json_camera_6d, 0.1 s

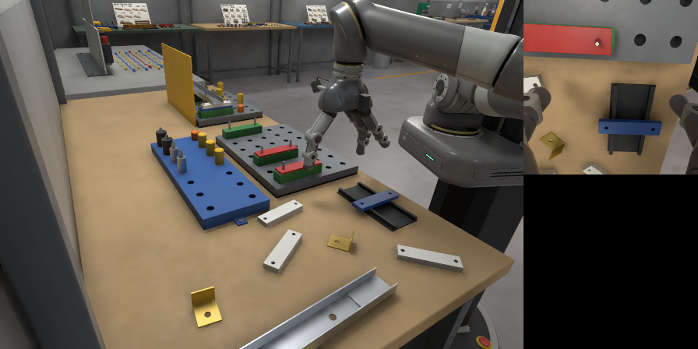R 175 -49 762, -1 87 49, 86 -23 44, 135, tips 0 -80 176, 30 125 157, 0 78 179, -30 125 157. Base. Camera 1282, 3 -87 -48
{"arm": {"position": [0.175, -0.049, 0.762], "rotation": [-0.502, -0.426, 0.753, 0.865, -0.234, 0.445], "gripper": 0.135, "thumb": [0.000, -0.080, 0.176], "index": [0.030, 0.125, 0.157], "middle": [0.000, 0.078, 0.179], "ring": [-0.030, 0.125, 0.157]}, "base": [0.000, 0.000, 0.000]}

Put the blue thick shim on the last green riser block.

{"arm": {"position": [0.213, -0.025, 0.741], "rotation": [-0.504, -0.421, 0.754, 0.864, -0.242, 0.442], "gripper": 0.135, "thumb": [0.000, -0.080, 0.176], "index": [0.030, 0.125, 0.157], "middle": [0.000, 0.078, 0.179], "ring": [-0.030, 0.125, 0.157]}, "base": [0.000, 0.000, 0.000]}
